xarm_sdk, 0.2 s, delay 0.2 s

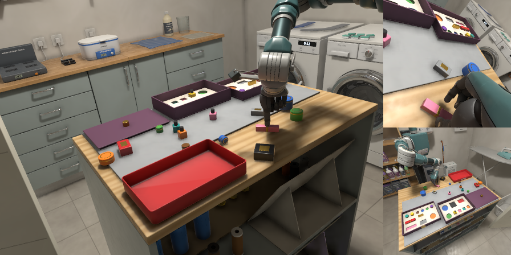R 401 -107 42, 1 -1 -100, 27 -96 1, 16, tips 15 25 125, 15 69 125, 7 43 74, -10 40 66, -22 39 59. Base. Camera 159 695 449, 49 -75 -45, -86 -50 -10
arm.set_servo_cartesian([400.9, -106.7, 42.4, 179.6, -0.5, 15.7])
arm.set_gripper_position(145)
arm.move_thumb(15.3, 24.8, 124.7)
arm.move_index(14.9, 69.1, 125.0)
arm.move_middle(6.6, 43.5, 73.8)
arm.move_ring(-10.1, 40.4, 65.8)
arm.move_little(-21.6, 39.0, 59.4)
base.move(0.0, 0.0, 0.0)

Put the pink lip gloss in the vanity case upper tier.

arm.set_servo_cartesian([400.9, -107.2, 38.5, 179.6, -0.4, 15.8])
arm.set_gripper_position(141)
arm.move_thumb(15.4, 25.3, 124.3)
arm.move_index(15.2, 68.3, 124.9)
arm.move_middle(6.5, 43.7, 73.9)
arm.move_ring(-10.1, 40.4, 66.0)
arm.move_little(-21.0, 38.9, 59.3)
base.move(0.0, 0.1, 0.0)
